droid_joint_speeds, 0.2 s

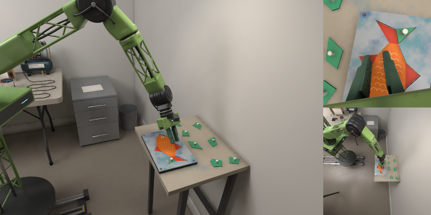R joints -6 56 96 107 -26 115, 998 -3 58, 36 -38 -85, -68 -73 4, 22. Torso joints 735. Base. Camera 932 -793 695, -1 87 -49, 100 5 6

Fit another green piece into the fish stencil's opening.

[0.00, -0.04, 0.09, -0.33, 0.39, -0.25, 0.79, 0.000, 0.000, 0.000, 0.00]
